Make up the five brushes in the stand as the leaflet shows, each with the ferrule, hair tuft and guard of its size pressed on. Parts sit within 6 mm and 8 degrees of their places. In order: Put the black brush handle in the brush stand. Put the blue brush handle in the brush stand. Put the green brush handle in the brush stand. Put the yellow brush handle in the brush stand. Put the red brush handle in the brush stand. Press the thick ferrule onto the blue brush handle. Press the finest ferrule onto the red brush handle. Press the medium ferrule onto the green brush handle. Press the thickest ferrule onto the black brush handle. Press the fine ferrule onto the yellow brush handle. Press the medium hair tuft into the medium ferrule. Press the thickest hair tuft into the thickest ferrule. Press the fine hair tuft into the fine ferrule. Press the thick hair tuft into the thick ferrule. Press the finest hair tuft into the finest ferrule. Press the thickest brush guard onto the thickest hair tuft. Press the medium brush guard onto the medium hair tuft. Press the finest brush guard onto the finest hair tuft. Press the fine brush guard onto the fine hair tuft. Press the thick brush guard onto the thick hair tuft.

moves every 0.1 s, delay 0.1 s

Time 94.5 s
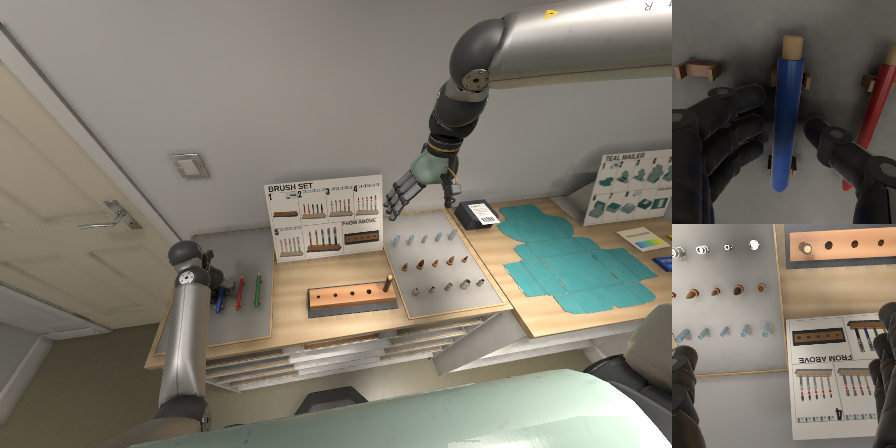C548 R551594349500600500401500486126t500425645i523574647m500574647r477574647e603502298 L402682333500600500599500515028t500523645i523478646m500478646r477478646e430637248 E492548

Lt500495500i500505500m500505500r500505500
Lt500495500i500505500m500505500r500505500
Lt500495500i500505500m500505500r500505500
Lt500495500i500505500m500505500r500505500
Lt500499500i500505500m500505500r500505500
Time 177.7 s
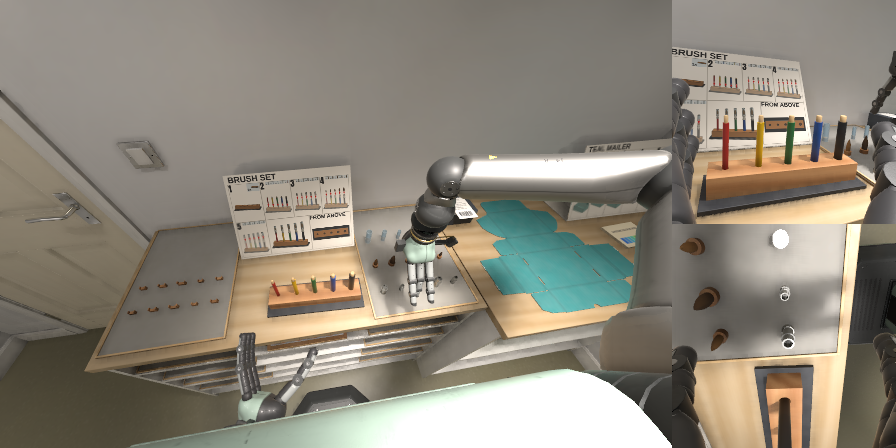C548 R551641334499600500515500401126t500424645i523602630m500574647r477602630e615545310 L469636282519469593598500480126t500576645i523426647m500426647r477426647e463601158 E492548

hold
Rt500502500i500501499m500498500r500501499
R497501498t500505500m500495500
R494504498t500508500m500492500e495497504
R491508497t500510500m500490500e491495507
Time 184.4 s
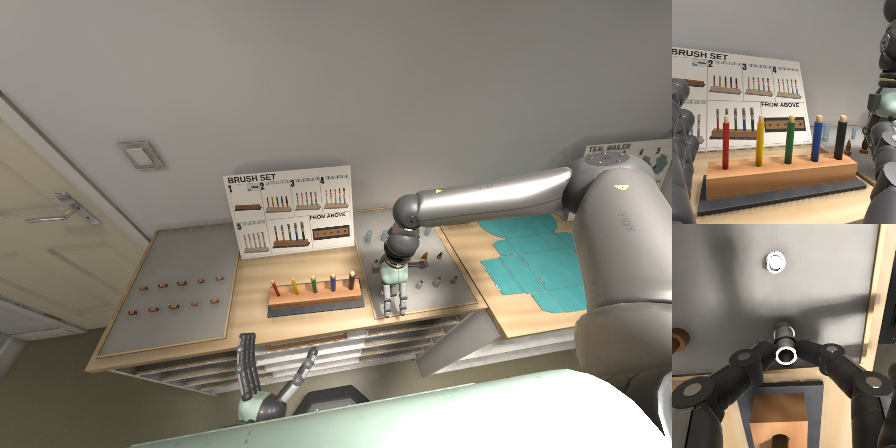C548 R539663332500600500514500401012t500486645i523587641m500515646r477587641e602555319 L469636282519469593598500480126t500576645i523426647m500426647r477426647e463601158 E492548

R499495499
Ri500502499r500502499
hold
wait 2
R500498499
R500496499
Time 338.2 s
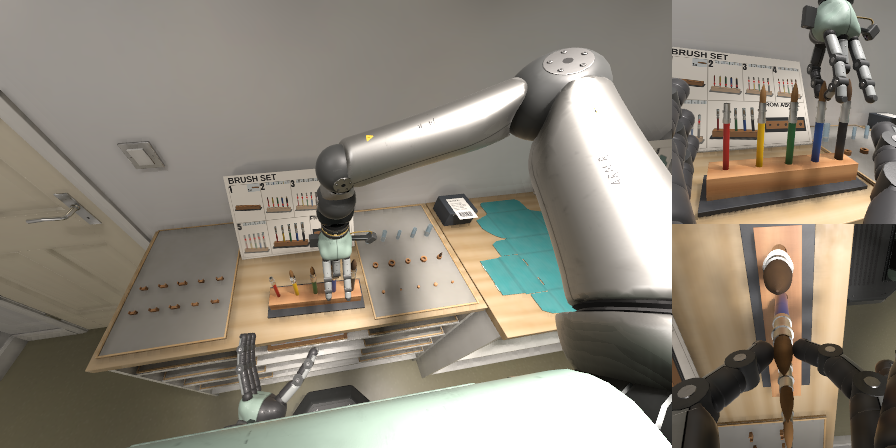C548 R499631329498600497514498401013t500483644i523586642m500514646r477578645e567527327 L469636282519469593598500480126t500576645i523426647m500426647r477426647e464602158 E492548

Rm500508500r500514492
Rt500495501i500511492r500514492
Ri500508494r500513491
Rt500499501r500512491
Ri500504497r500509493
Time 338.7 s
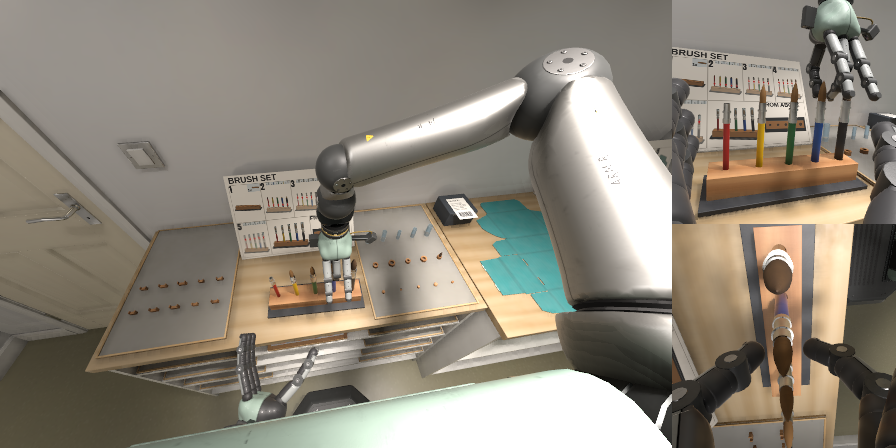C548 R499631329498600497514498401028t500476645i523593637m500522646r477593637e567527327 L469636282519469593598500480126t500576645i523426647m500426647r477426647e464602158 E492548

Ri500509492r500506495
R500497499
R500495499t500504499i500506495m500495499r500499500
R500489498t500502500i500505496m500499500r500501499
R500483498m500499500r500501499
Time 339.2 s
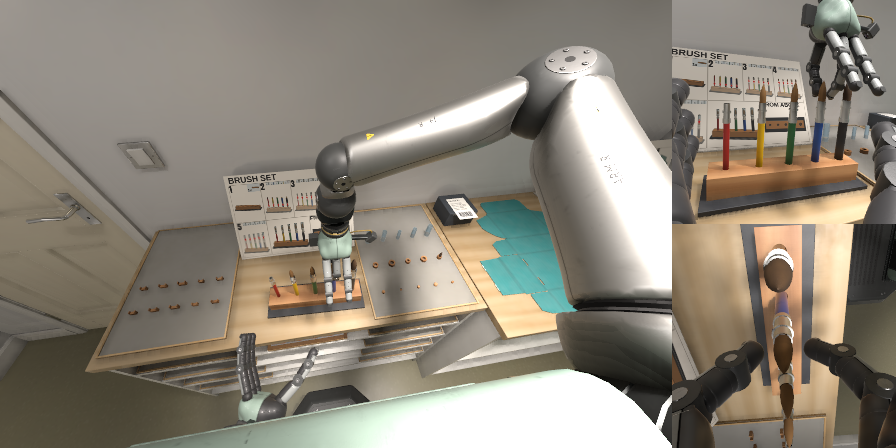C548 R499630329498600497514498401028t500476645i523599633m500522646r477602630e567526326 L469636282519469593598500480126t500576645i523426647m500426647r477426647e464602158 E492548

R503477500t500505499i500501499m500495499r500499502
R506474502501500499500t500501500i500502498m500499500r500500501
R519478506t500504499i500500499m500495499r500498502e516483490
R536486510501499498500t500499500i500503497m500502501r500501499
R546493514
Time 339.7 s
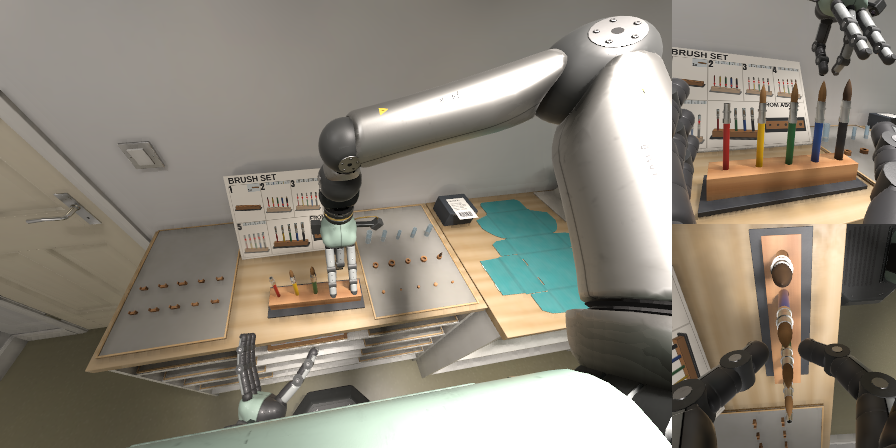C548 R503618331499600499515499401021t500480644i523600632m500518646r477601630e572519323 L470636282519469593598500480126t500576645i523426647m500426647r477426647e464602158 E492548

R547498516501500499500i500503498
R546500518
R545500518i500503497
R546503518i500502498e533504486
R545506518
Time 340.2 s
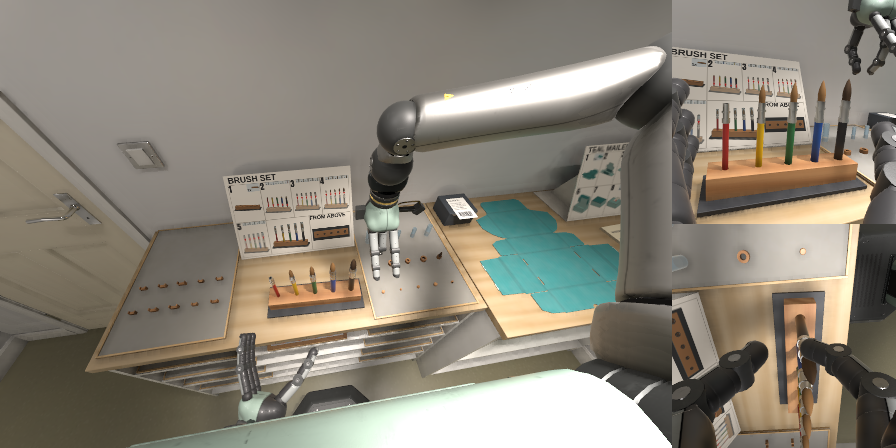C548 R528617340500600500515500401023t500479644i523601630m500520646r477601630e592520316 L469636282519469593598500480126t500576645i523426647m500426647r477426647e463602158 E492548

R546510519
R546514518
R547517518
R546517518e520511489
R543518516
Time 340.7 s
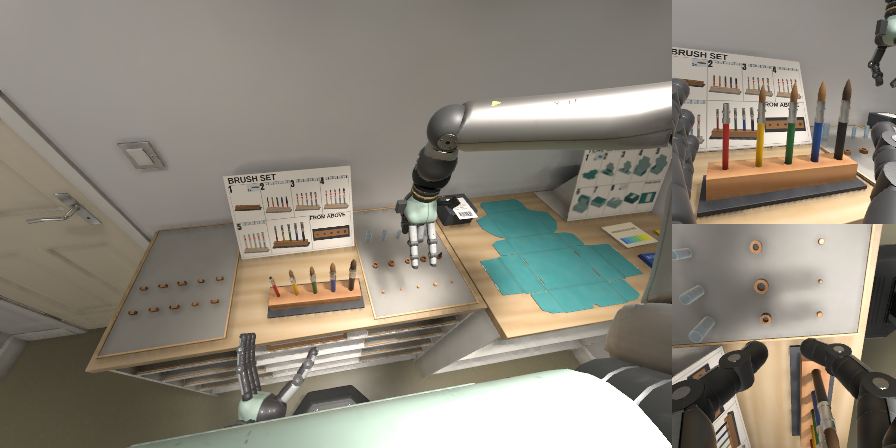C548 R553624351500600499515499401023t500479644i523603629m500520646r477601630e608526310 L469636282519469593598500480126t500576645i523426647m500426647r477426647e463602158 E492548

R541519515
R540522514e516521494
R539524513
R537525512e511522496
R534524510
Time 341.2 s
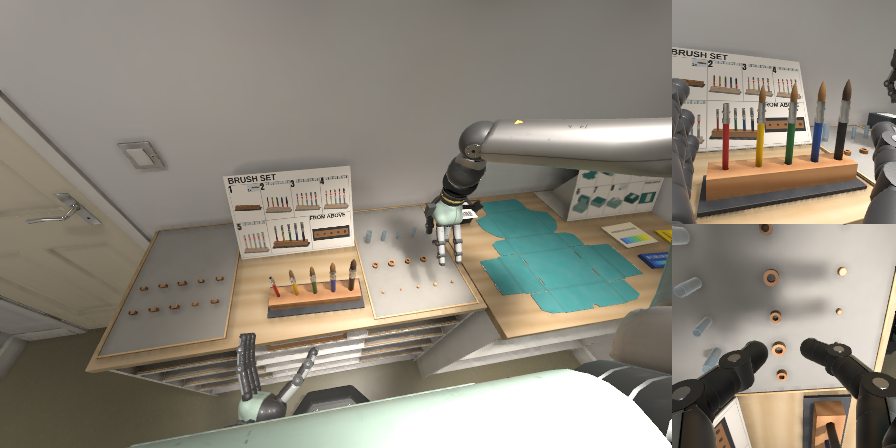C548 R576636359500600499515499401023t500479644i523603629m500520646r477601630e616534306 L469636282519469593598500480126t500576645i523426647m500426647r477426647e463602158 E492548

R531528509e507521498
R529534510e504526501
R523538508
R513536504
R505530501e498520504
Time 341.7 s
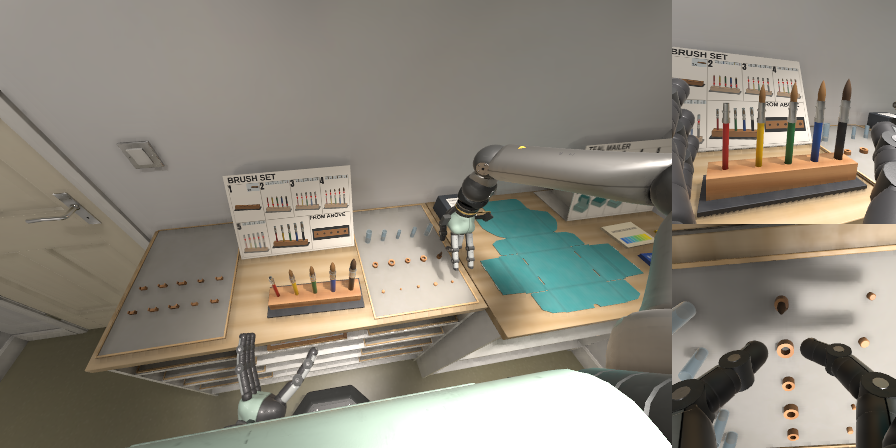C548 R593653365500600499515499401023t500479644i523603629m500520646r477601630e619546306 L469636282519469593598500480126t500576645i523426647m500426647r477426647e463601158 E492548

R500524500
R499518499
R498513499
R498508500
R499503500
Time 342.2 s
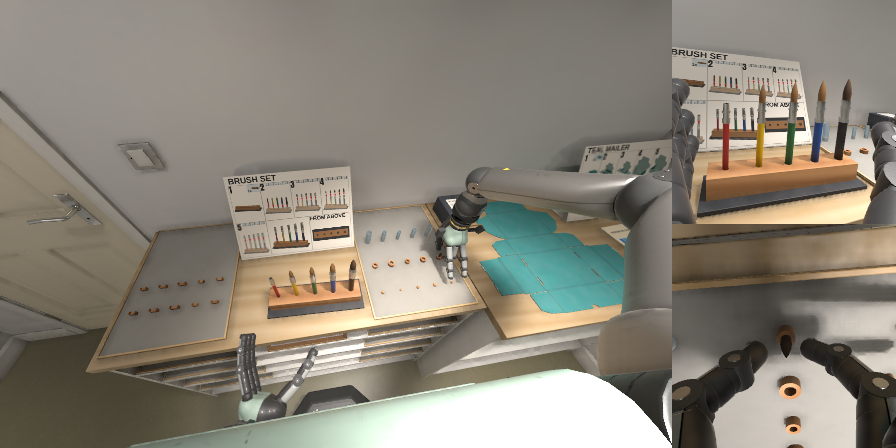C548 R594667366500600500515500401023t500479644i523603629m500520646r477601630e617555308 L469637282519469593598500480126t500576645i523426647m500426647r477426647e463602158 E492548

R499501499
hold
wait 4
R499498499
hold
hold
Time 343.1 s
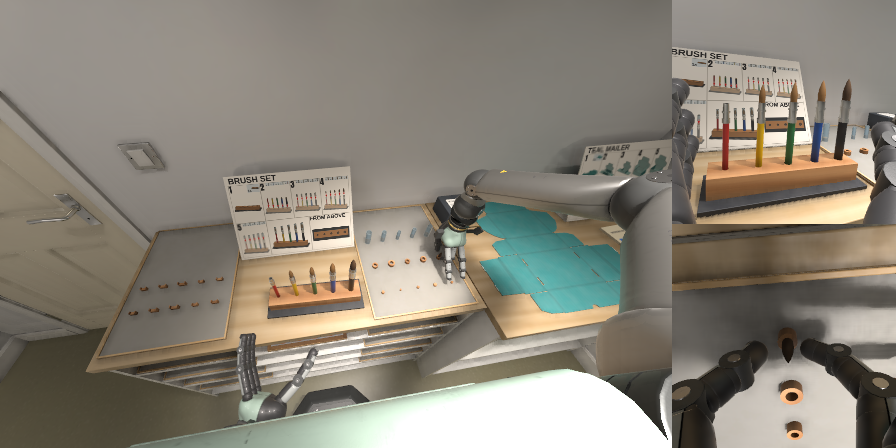C548 R594668366500600500515500401023t500479644i523603629m500520646r477601630e616556308 L469637282519469593598500480126t500576645i523426647m500426647r477426647e463602158 E492548

hold
hold
R499498498
R499498497
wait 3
Rt500502500m500497500
Rt500504500m500495500
hold
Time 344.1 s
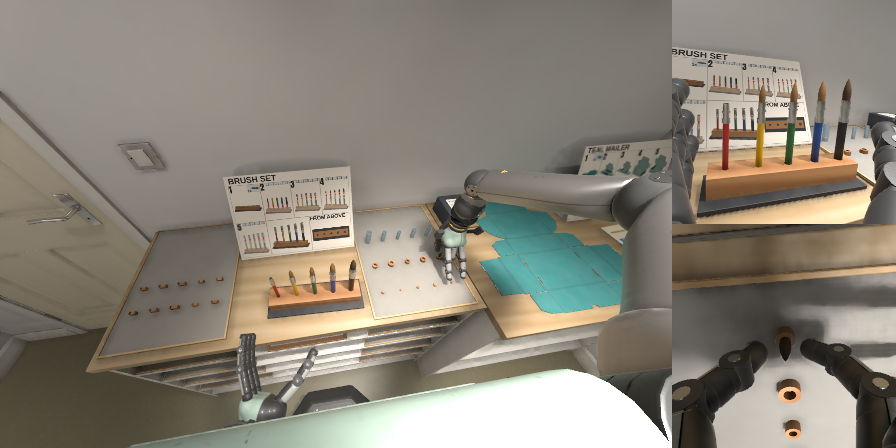C548 R594668366500600500515500401023t500479644i523603629m500519646r477601630e617556308 L469637282519469593598500480126t500576645i523426647m500426647r477426647e463602158 E492548

Rt500504500m500495500
Rt500504500m500495500
Rt500504500m500495500
Rt500504500m500495500
Rt500504500m500495500
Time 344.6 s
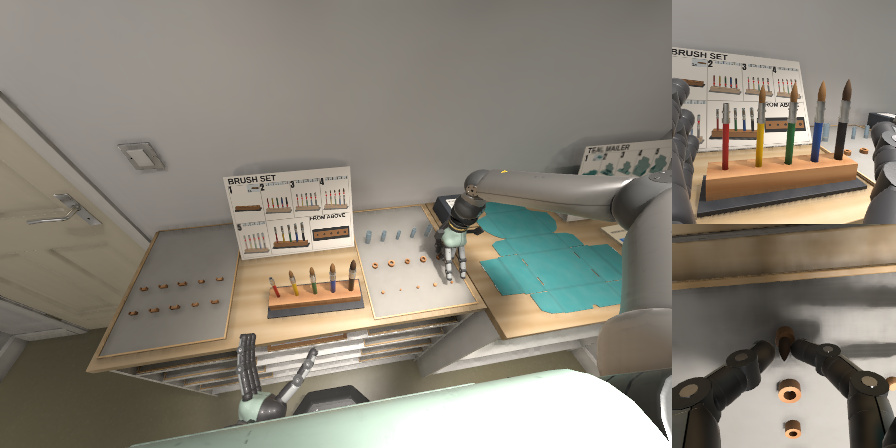C548 R594668366500600500515500401010t500485644i523603629m500512647r477601630e617556308 L469637282519469593598500480126t500576645i523426647m500426647r477426647e463602158 E492548

Rt500504501m500499500
Rt500501499m500496498r500501499
Rt500503498i500496503m500491496r500499501
Rt500505497i500494505m500487494r500495504
Ri500494505r500493506
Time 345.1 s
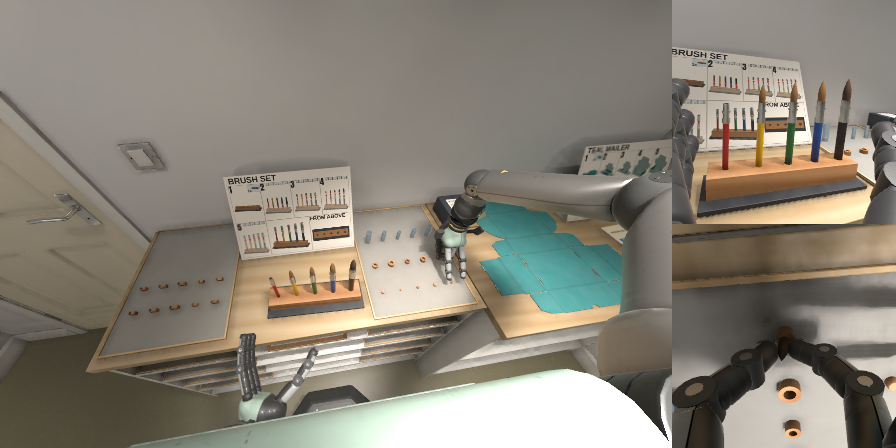C548 R594668366500600500515500401005t500487645i523602630m500510647r477601631e617556308 L469637282519469593598500480126t500576645i523426647m500426647r477426647e463602158 E492548

Rt500506497i500494505r500493506
Rt500506498i500494505r500494505
Ri500493505r500495504
Ri500493504
Ri500493504r500498502
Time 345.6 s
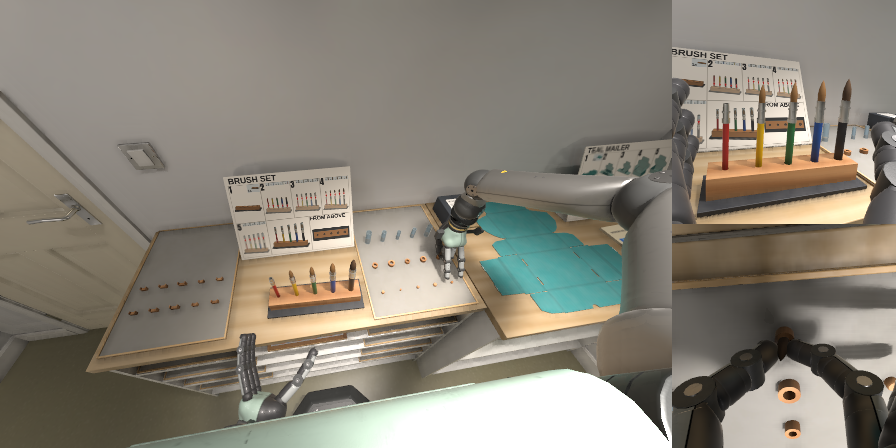C548 R594668366500600500515500401004t500487644i523592637m500509646r477591638e617556308 L469637282519469593598500480126t500576645i523426647m500426647r477426647e463602158 E492548

Ri500493504
Ri500493504
Ri500493503r500498501
hold
Ri500496502r500497502
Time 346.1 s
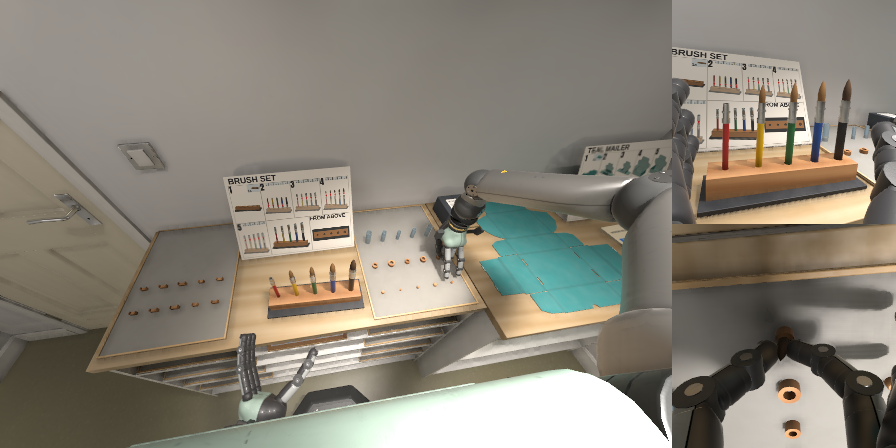C548 R594668366500600500515500401004t500487644i523581644m500509646r477588640e617556308 L469637282519469593598500480126t500576645i523426647m500426647r477426647e463602158 E492548

Rr500497502
hold
hold
R500498499
R500497499
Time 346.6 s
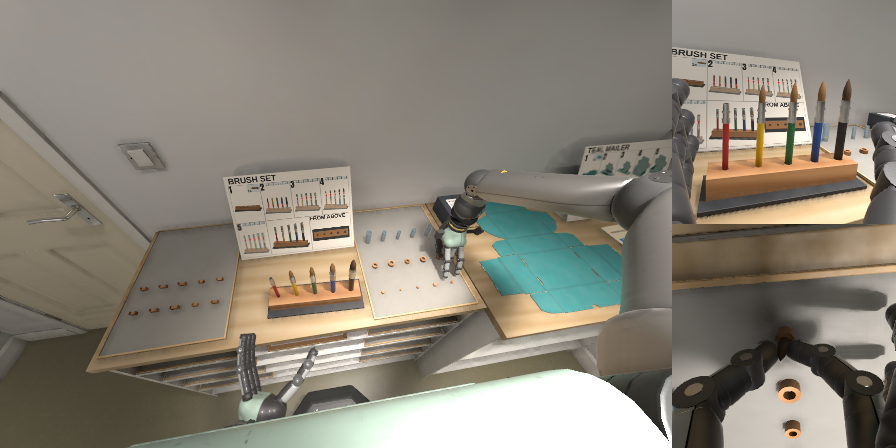C548 R594668366500600500515500401004t500487644i523578645m500509646r477585643e617556308 L469637282519469593598500480126t500576645i523426647m500426647r477426647e463602158 E492548

R499495499
R499492498
R499488498
R497483498
R490475497
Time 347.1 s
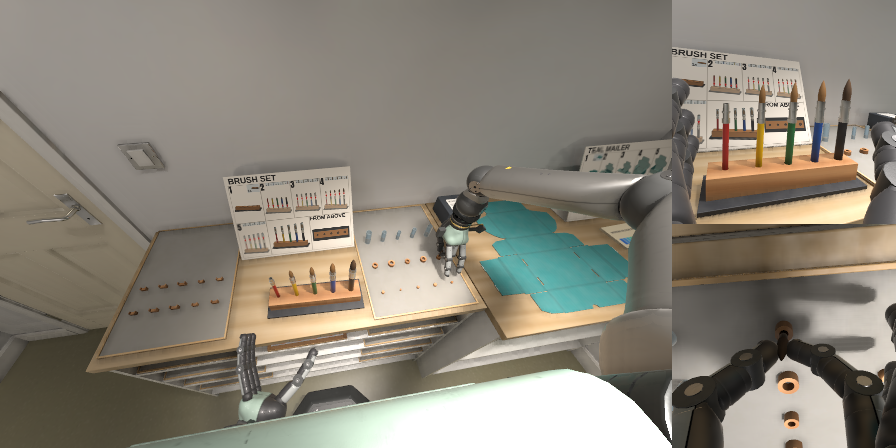C548 R594664365500600500515500401004t500487644i523577645m500509646r477584643e618554307 L469637282519469593598500480126t500576645i523426647m500426647r477426647e463602158 E492548

R482468494
R474462492
R469458490
R465458489
R463461489
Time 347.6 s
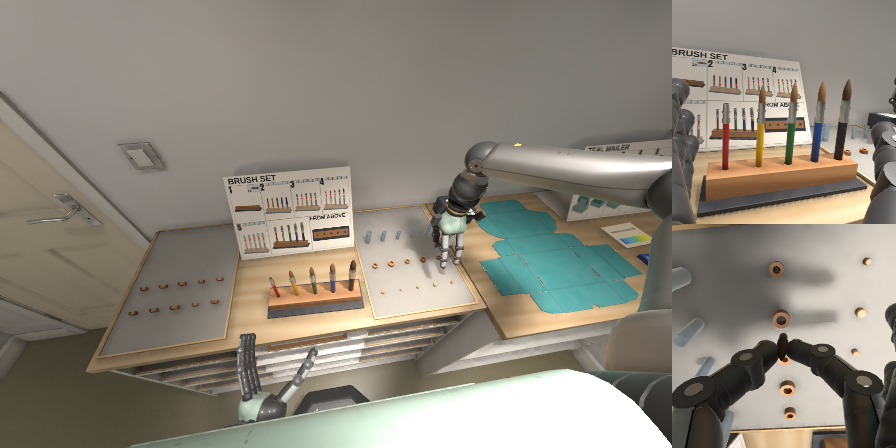C548 R582645362500600500515500401004t500487644i523577645m500509646r477584643e619547305 L469637282519469593598500480126t500576645i523426647m500426647r477426647e463602158 E492548

R464467490e489478507
R464471490e486475507
R464475489e484474507
R464476488
R462476488e483481509
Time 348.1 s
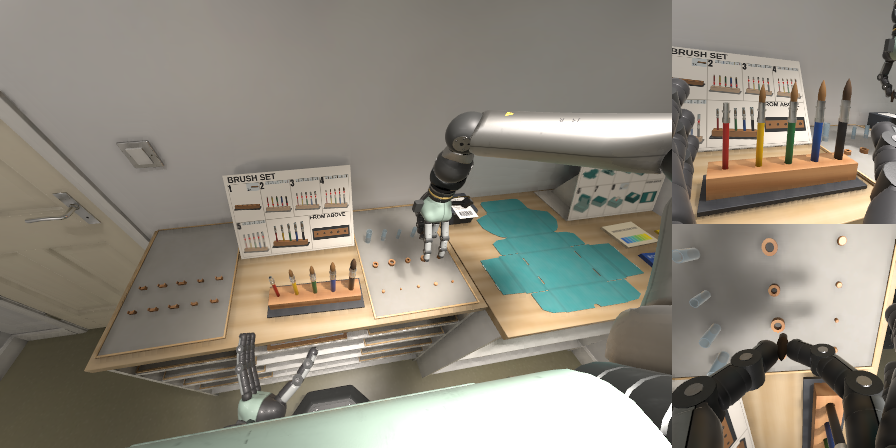C548 R562628357500600500515500401004t500487644i523577645m500509646r477584643e613534308 L469635282519469593598500480126t500576645i523426647m500426647r477426647e463601158 E492548

R460479486e479477508
R458480486500500501500
R457481485e477484510
R457483485m500490496r500501499
R456487486e470483510
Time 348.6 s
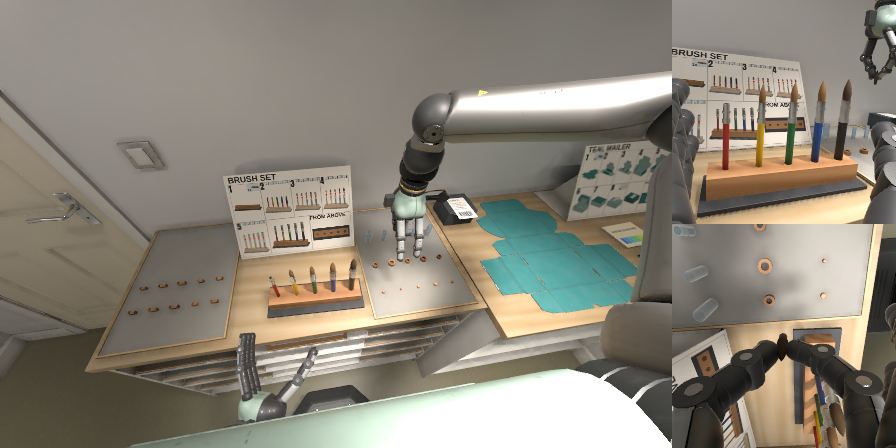C548 R540618350500600500515500401004t500487644i523577645m500509646r477584643e602525313 L469636282519469593598500480126t500576645i523426647m500426647r477426647e464602158 E492548

R457492486e466482509
R457494487t500506497r500498501
R457496486
R456498486e465496510
R456498485r500498501
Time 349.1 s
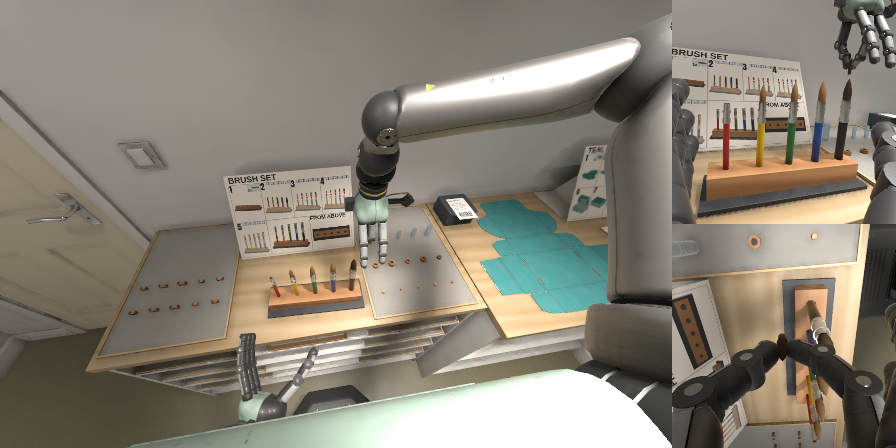C548 R517614342500600500515500401004t500488644i523577645m500509646r477583643e585518319 L469636282519469593598500480126t500576645i523426647m500426647r477426647e464602158 E492548

R456499482
R457499481
R457499482
R457499483r500498501
R457500484e460500500
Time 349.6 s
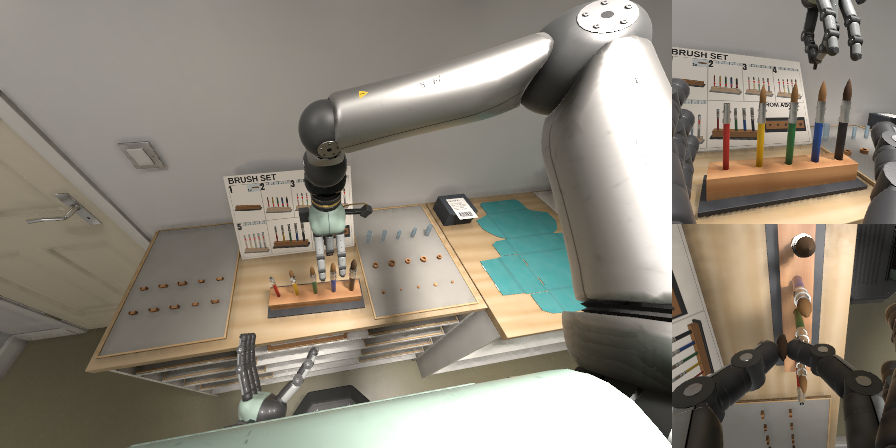C548 R493614333500600500515500401003t500488644i523577645m500509646r477582644e564517323 L469636282519469593598500480126t500576645i523426647m500426647r477426647e464602158 E492548

R457499485
R457498486
R459499488
R462501491
R463512493
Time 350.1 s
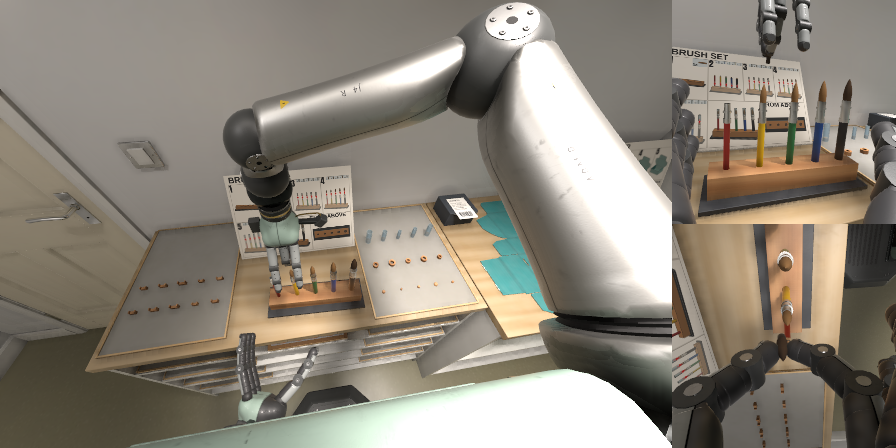C548 R470614327500600500515500401003t500488644i523577645m500509646r477581644e542518322 L470636282519469593598499480126t500576645i523426647m500426647r477426647e464601158 E492548

R466524494
R478526496
R491522498
R498517499
R501512499e497505500
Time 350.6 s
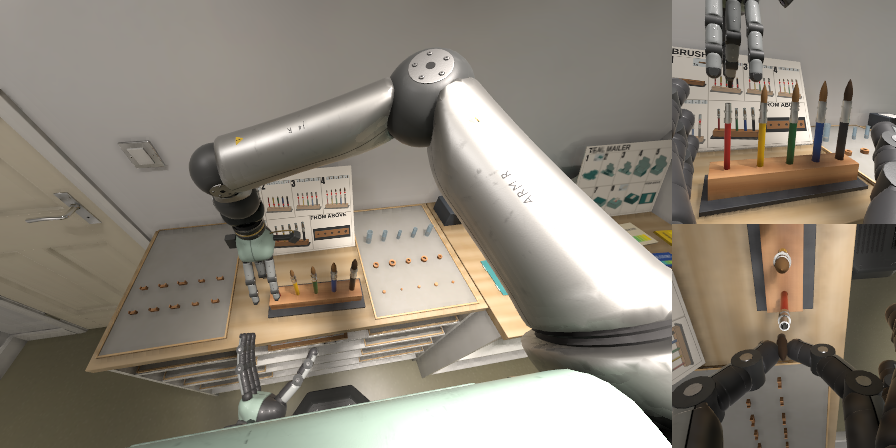C548 R457625325500600500515500401003t500488644i523577645m500509646r477580644e527526320 L470636282519469593598499480126t500576645i523426647m500426647r477426647e465601158 E492548

R501506498
R500503498
hold
hold
hold
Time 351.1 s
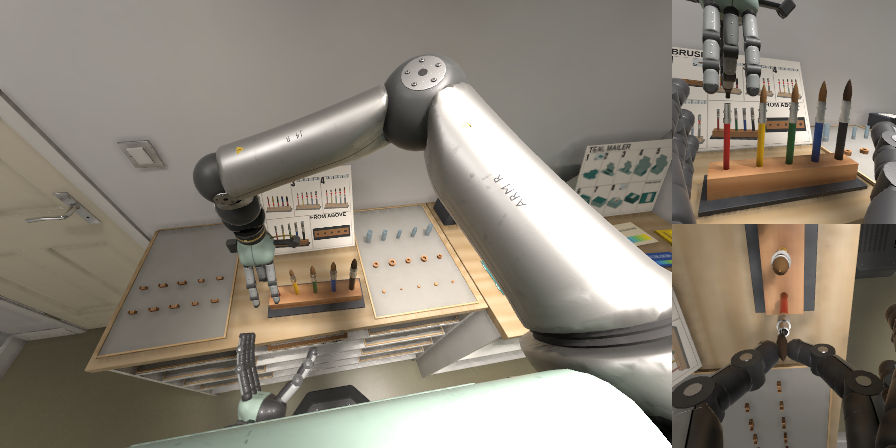C548 R457628325500600500515500401003t500488644i523577645m500509646r477580644e526527320 L470635282519469593598499480126t500576645i523426647m500426647r477426647e464601158 E492548

hold
hold
R502499499
R503499499
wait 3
R500500499499500499500
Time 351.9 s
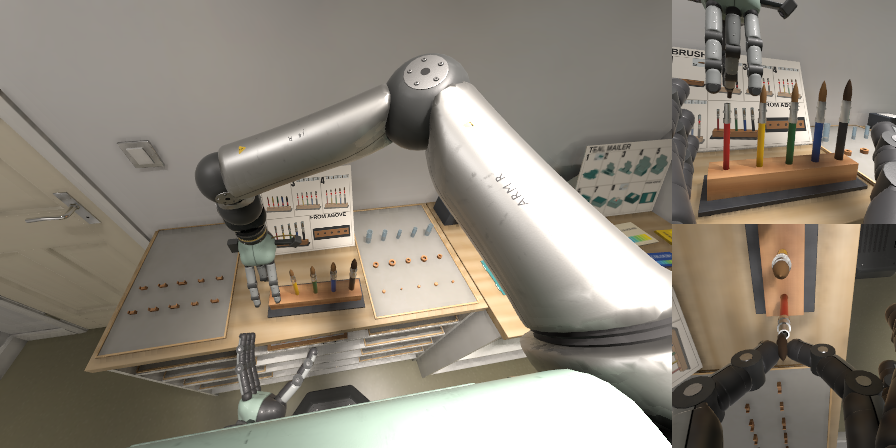C548 R457628325500600500515500401003t500488644i523577645m500509646r477580644e526527321 L469635282519469593598500480126t500576645i523426647m500426647r477426647e464601158 E492548

R499501499498500498500
R499501498498500498500
R499501498498500499500
R500502499
R501502499
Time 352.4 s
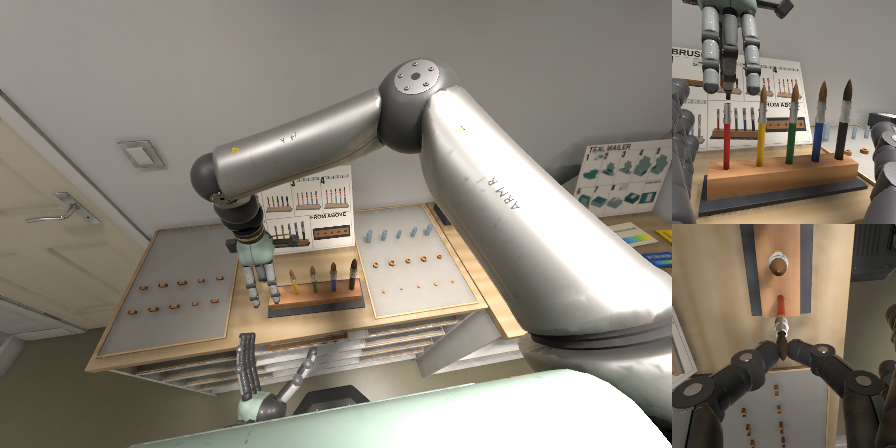C548 R457629324502600497515497401003t500488644i523577645m500509646r477580644e524528320 L470635282519469593598499480126t500576645i523426647m500426647r477426647e464601158 E492548

R501502499500500500500
R501502500
R501502500
R501502499
R501502499
